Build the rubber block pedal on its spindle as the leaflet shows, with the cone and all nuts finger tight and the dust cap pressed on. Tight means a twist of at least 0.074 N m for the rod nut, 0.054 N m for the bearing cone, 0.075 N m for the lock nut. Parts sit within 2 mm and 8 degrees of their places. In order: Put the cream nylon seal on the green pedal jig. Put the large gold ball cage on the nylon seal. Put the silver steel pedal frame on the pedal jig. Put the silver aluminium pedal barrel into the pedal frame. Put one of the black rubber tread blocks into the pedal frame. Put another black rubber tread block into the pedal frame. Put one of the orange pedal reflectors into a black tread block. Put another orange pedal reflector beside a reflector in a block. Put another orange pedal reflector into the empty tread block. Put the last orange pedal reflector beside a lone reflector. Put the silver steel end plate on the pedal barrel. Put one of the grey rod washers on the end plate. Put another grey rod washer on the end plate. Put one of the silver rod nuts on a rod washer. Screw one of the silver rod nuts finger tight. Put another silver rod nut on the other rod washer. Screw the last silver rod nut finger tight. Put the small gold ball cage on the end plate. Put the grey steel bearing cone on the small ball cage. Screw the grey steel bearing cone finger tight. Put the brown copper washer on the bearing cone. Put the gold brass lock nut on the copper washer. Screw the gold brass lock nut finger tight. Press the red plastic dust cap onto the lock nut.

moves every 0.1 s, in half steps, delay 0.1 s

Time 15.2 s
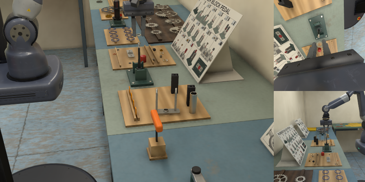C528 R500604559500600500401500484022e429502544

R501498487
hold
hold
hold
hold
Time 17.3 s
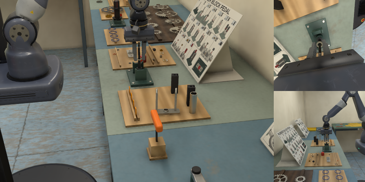C528 R500627556500600500401500484022e441509545

hold
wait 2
R499500498500500500509
hold
hold
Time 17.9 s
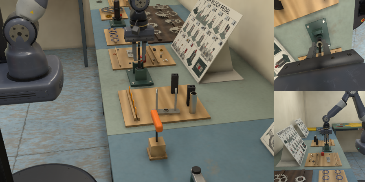C528 R500628556500600500401500484027e441509545

hold
hold
hold
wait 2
R497482499
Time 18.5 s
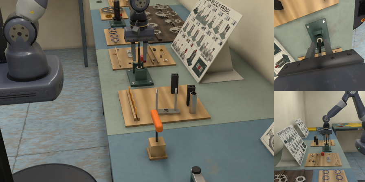C528 R500628556500600500401500484031e442509545

R497464499
R500446500
R501434502
R501422502
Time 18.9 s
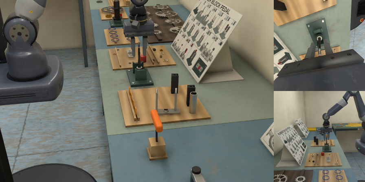C528 R500621556500600500401500484031e437506544

R502418503
R515436522
R531464542
R541498554
